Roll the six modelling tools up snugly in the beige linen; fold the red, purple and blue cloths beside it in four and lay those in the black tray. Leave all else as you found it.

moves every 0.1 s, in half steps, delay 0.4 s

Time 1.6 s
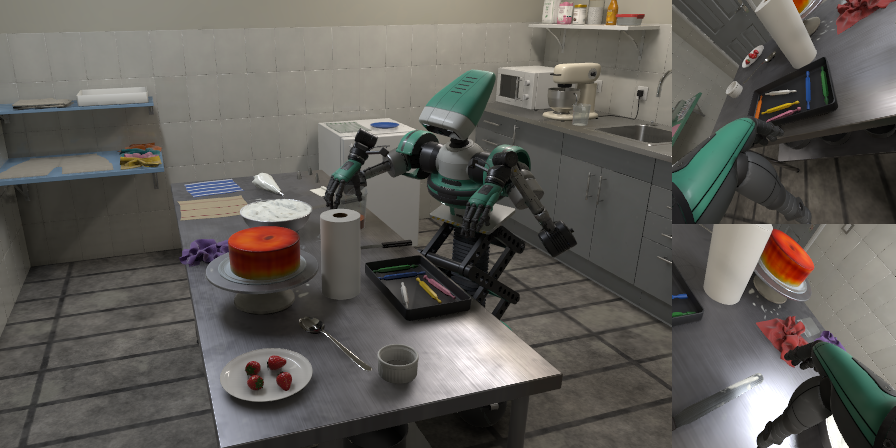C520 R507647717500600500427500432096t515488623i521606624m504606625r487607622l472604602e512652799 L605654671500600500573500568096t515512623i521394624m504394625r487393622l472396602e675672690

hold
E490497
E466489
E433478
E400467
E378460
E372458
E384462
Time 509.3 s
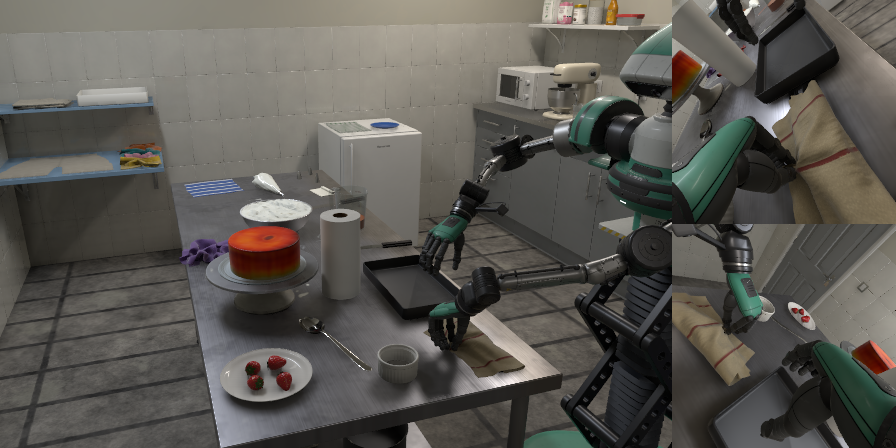C520 R569657602488598488429483432080t514499625i521594625m504594626r487594622l472596607e633604699 L566683553499600500553500415000t515463626i521450626m504451626r488453622l472451609e657616529

Lm501504498
hold
hold
L502506501
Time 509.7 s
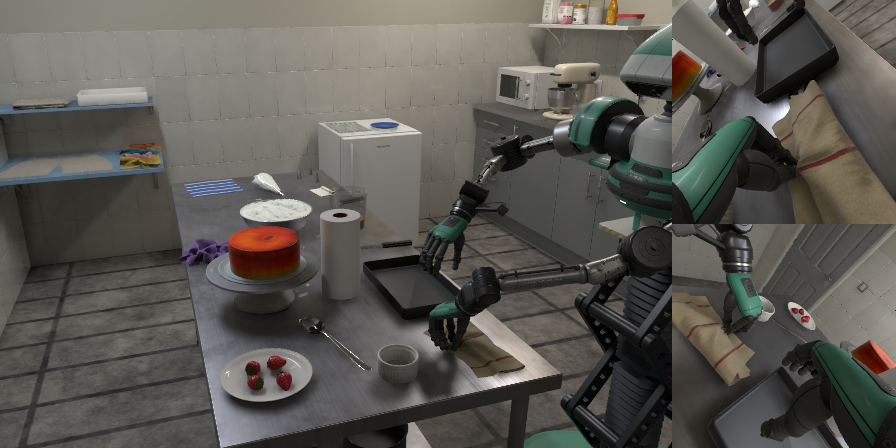C520 R569657602488598488429483432080t514499625i521594625m504594626r487594622l472596607e633604699 L566683553499600499553500415000t515462626i522450626m503453626r488453622l472451609e657616528

L502504501
L503498499
L503492499
L503484499
L502478501
L504474501
L506470500
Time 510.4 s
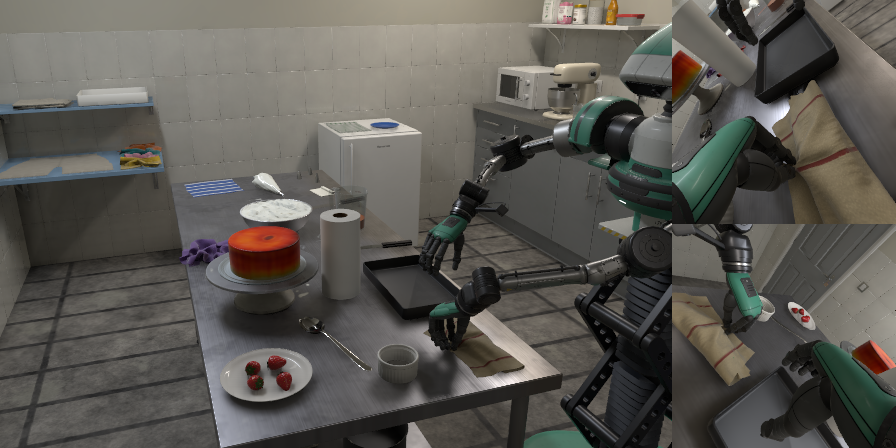C520 R569657602488599488429483432080t514499625i521594625m504594626r487594622l472596607e633604699 L566683553499600500553500415000t515461625i522450626m504453626r488453622l472451609e658617527

L508470501
L508468503
L506474502
L504480501
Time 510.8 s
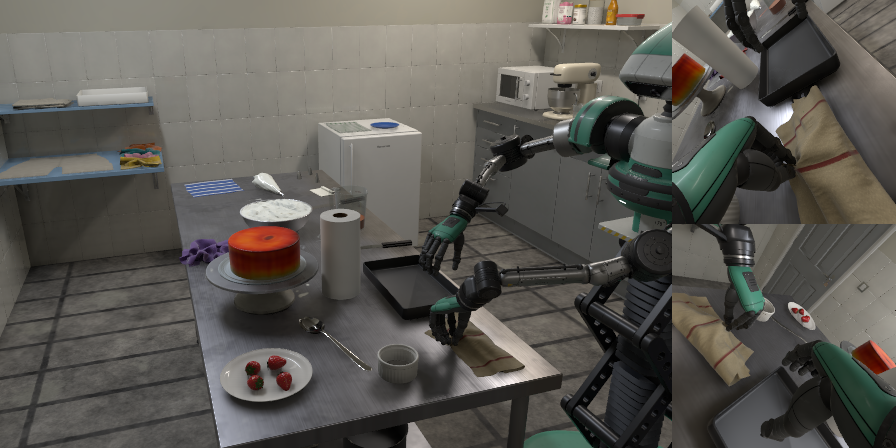C520 R569657602488598488429483432080t514499625i521594625m504594626r487594622l472596607e633604699 L567677553499600499553500415000t515461625i522450626m504453626r488453622l472451609e659618524

L504490501
L502494501
hold
hold
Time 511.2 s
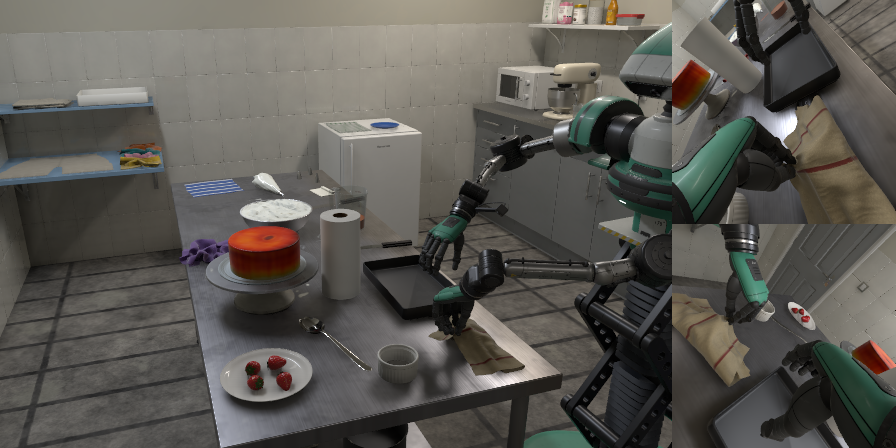C520 R569657602488599488429483432080t514499625i521594625m504594626r487594622l472596607e633604699 L568673553499600500553500415000t515461625i522450626m504453626r488453622l472451609e661619522

hold
hold
hold
L504496501
L508490503
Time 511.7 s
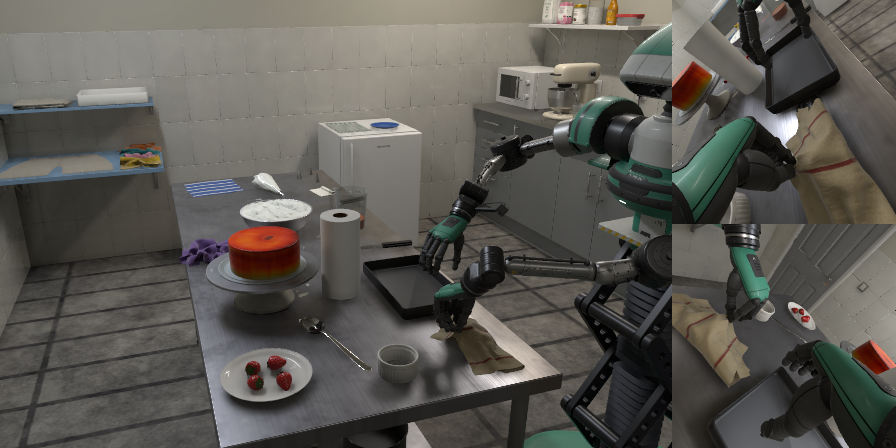C520 R569657602488599488429483432080t514499625i521594625m504594626r487594622l472596607e633604699 L568672554499600500553500415000t515461625i522450626m504453626r488453622l472451609e661619521

L511484504499498502500
L515476505497498503500
L520470505497500503500
L521466507498500506500
L525470507496500505500
L529472508496500505500
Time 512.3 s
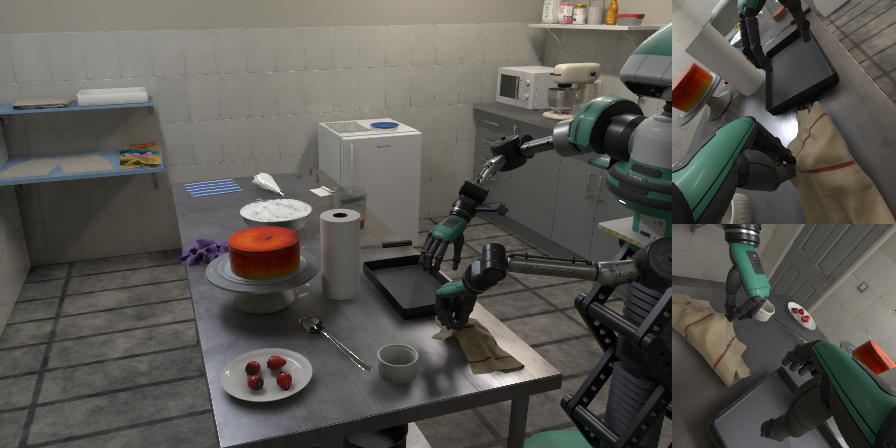C520 R569657602488599488429483432080t514499625i521594625m504594626r487594622l472596607e633604699 L570669554498600499554500416000t515461625i522450626m504453626r488453622l472451609e664620519

L533476509495500507500
L535480510495500509500
L538484513495500509500
L540486514495500509500
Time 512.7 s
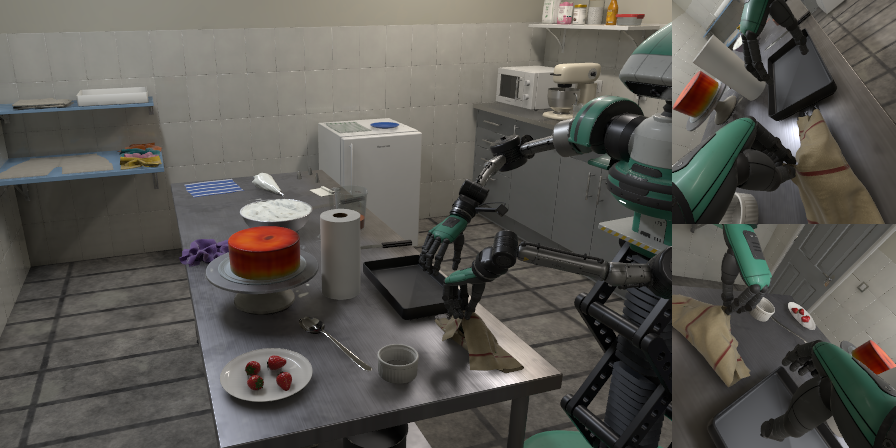C520 R569657602488599488429483432080t514499625i521594625m504594626r487594622l472596607e633604699 L574663555494600496554500416000t515461625i522450626m504453626r488453622l472451609e668623514

L542490515492500510500
L540494512492500510500
L542500515492500510500
L542502515493500513500
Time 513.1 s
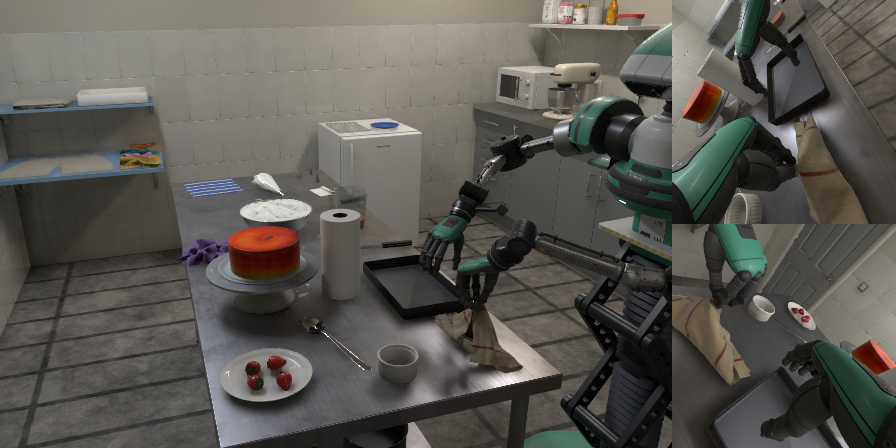C520 R569657602488599488429483432080t514499625i521594625m504594626r487594622l472596607e633604699 L583658558487599492554500416000t515461625i522450626m504453625r488453622l472451609e675626509

L542506515493500513500
L542510515492500512500
L540514514492502512500
L538514513492502512500
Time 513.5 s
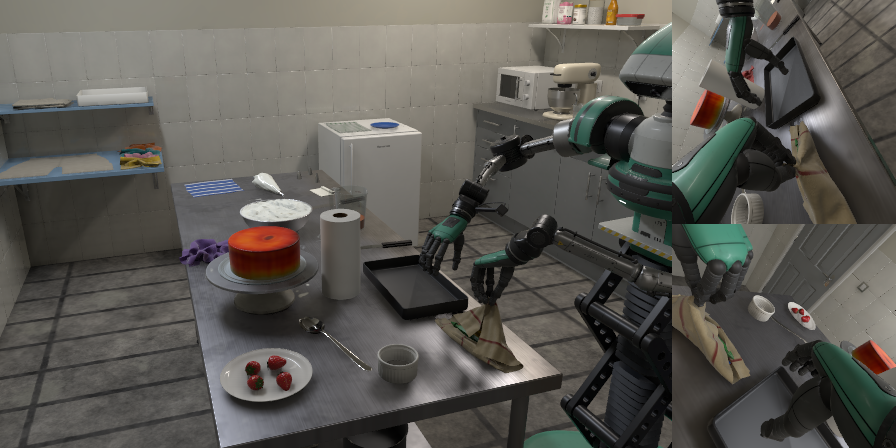C520 R569657602488599488429483432080t514499625i521594625m504594626r487594622l472596607e633604699 L590658560480597487554500416000t515461625i522450626m504453625r488453622l472451609e683629506

L536516513492500510500
L534518512492500510500
L530522511492500510500
L526524509492500512500
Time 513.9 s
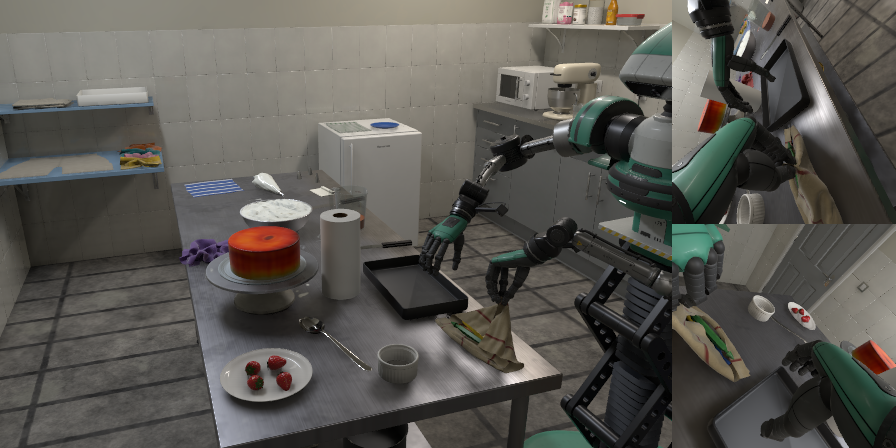C520 R569657602488599488429483432080t514499625i521594625m504594626r487594622l472596607e633604699 L598660563471594482553500415000t515461625i522450626m504453625r488453622l472451609e691632504

L524524510494500511500
L523522508495500509500
L515514505496500505500
L511508504497500503500
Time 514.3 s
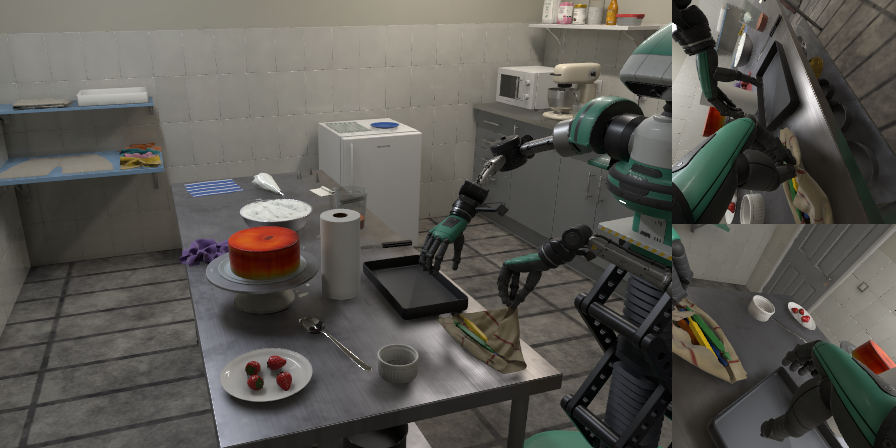C520 R569657602488599488429483432080t514499625i521594625m504594626r487594622l472596607e633604699 L604664565464590476554500416000t515461625i522450626m504453625r488453622l472451609e698635503

L506504502499500502500
hold
hold
hold
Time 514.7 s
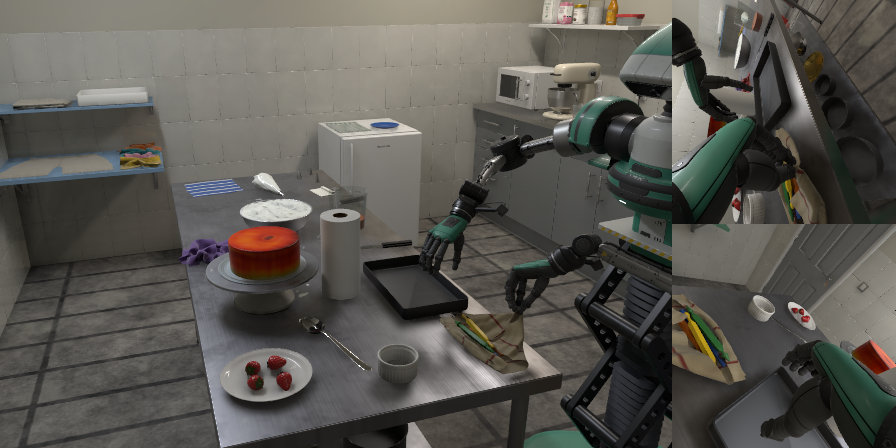C520 R569657602488599488429483432080t514499625i521594625m504594626r487594622l472596607e633604699 L608667566459587473554500416000t515461625i522450626m504453625r488453622l472451609e702636503

hold
hold
hold
hold
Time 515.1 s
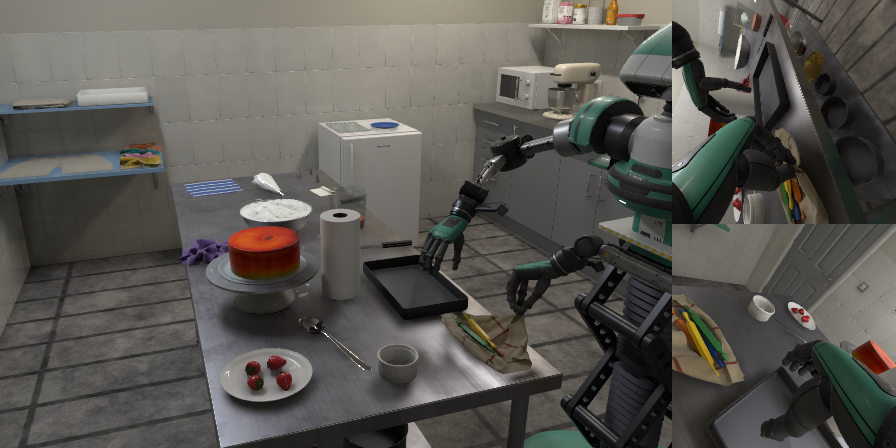C520 R569657602488599488429483432080t514499625i521594625m504594626r487594622l472596607e633604699 L608668567458587473554500416000t515461625i522450626m504453625r488453622l472451609e702636503

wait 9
L502504501499502502500
L506512502
L510520501499504502500
L512524502497504503500
L512528502497506503500
L513528505499506504500
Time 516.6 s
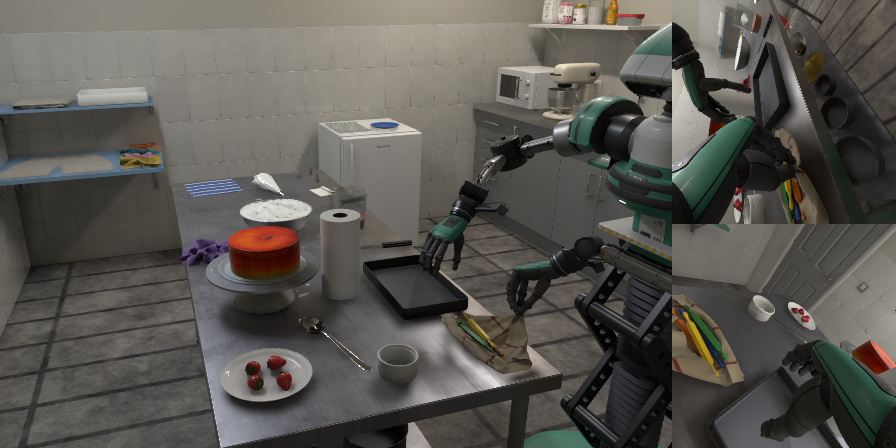C520 R569657602488599488429483432080t514499625i521594625m504594626r487594622l472596607e633604699 L609669567457586474553500415000t515461625i522450626m504453625r488453622l472451609e703636503

L511524504499506504500
L509522503499506502500
L508522501499506502500
L506522500499506502500
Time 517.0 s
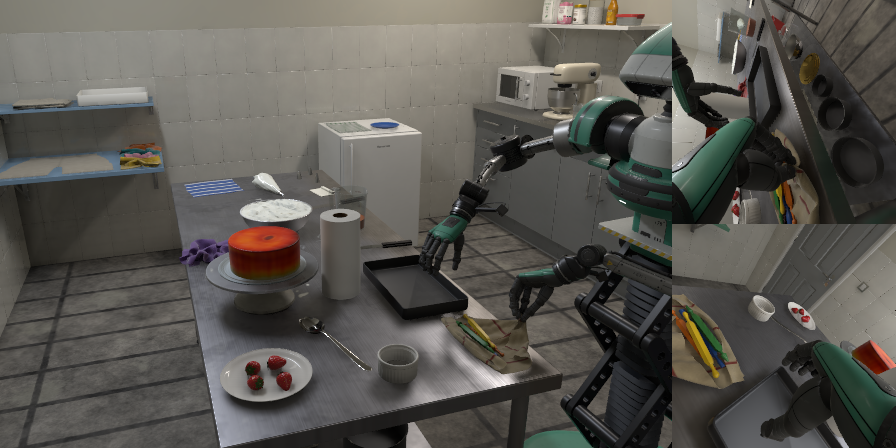C520 R569657602488599488429483432080t514499625i521594625m504594626r487594622l472596607e633604699 L612675568454585474549500413000t515461625i522450626m504453625r488453622l472451609e706636503

L506520500499506502500
L504518501500506500500
L504514501500504500500
L502510501
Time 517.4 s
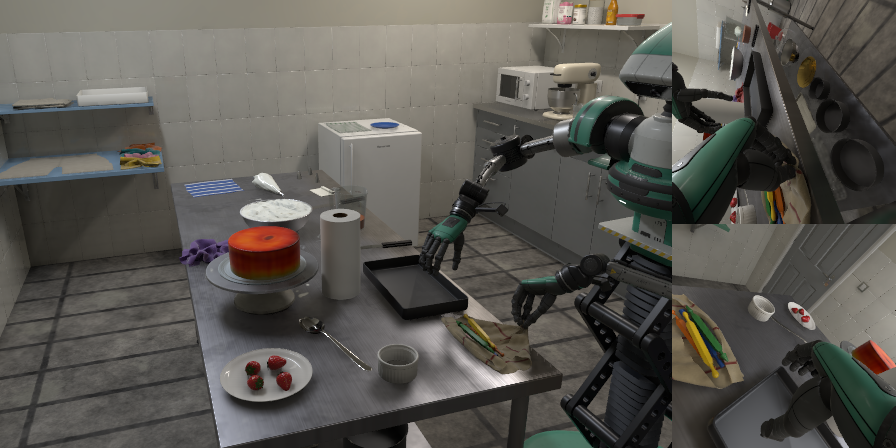C520 R569657602488599488429483432080t514499625i521594625m504594626r487594622l472596607e633604699 L613680568452584476545500411000t515461625i522450626m504453625r488453622l472451609e708636502

L502504501500502500500
L502500501
hold
hold
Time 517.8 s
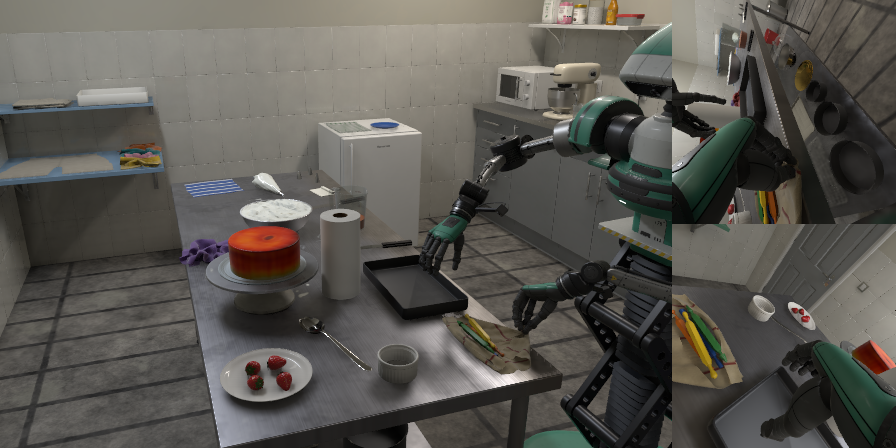C520 R569657602488599488429483432080t514499625i521594625m504594626r487594622l472596607e633604699 L613682568451584477543500410000t515461625i522450626m504453625r488453622l472451609e709636502

L500500500
Lt501485495i498509496l500500501
Lt501493497i499501499m500496500r499493501l498494502
Lt500509499i499487502m499482502r499480502l498483502
Lt500520499i500477500m500472502r499475500l500475500
Lt500522500i499478500m500479500r501482500
Lt500514500i499486498m500488498r501493498l502491499
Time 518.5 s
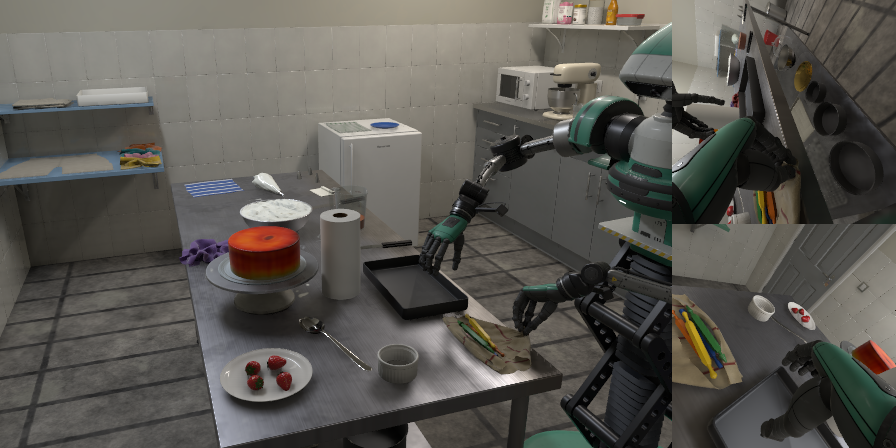C520 R569657602488599488429483432080t514499625i521594625m504594626r487594622l472596607e633604699 L614683568451584477543500410000t515461625i522449626m504453625r488453622l472450609e709636502

Li499495499r501495499l501494499
Lr500496499
hold
hold
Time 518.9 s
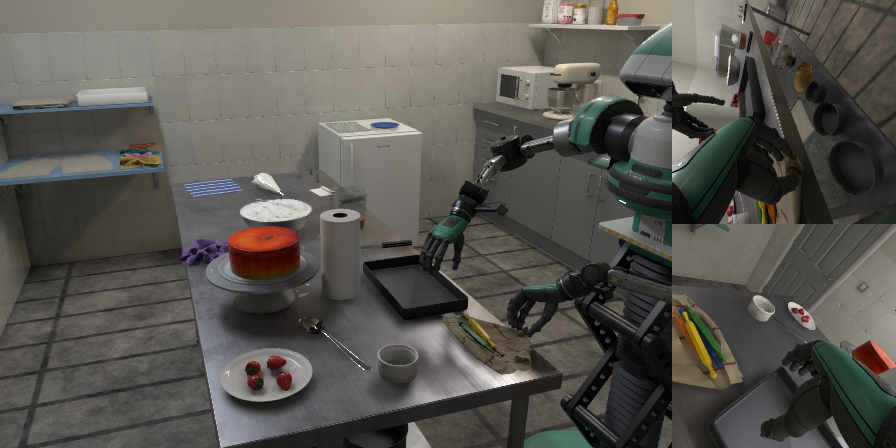C520 R569657602488599488429483432080t514499625i521594625m504594626r487594622l472596607e633604699 L614683568451584477543500410039t515481624i521426626m504426626r488428623l472426610e709636502

hold
hold
hold
hold
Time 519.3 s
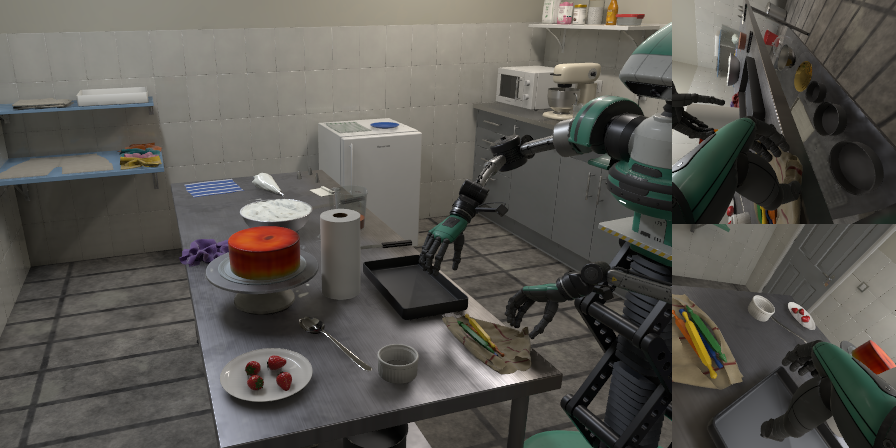C520 R569657602488599488429483432080t514499625i521594625m504594626r487594622l472596607e633604699 L614683568451584477543500410042t515482624i521425625m504425625r488424622l472422609e709636502

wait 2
L499494497
L496488494
L493480491
L491474488
L491470488
L488470487
L483476483
L476484477
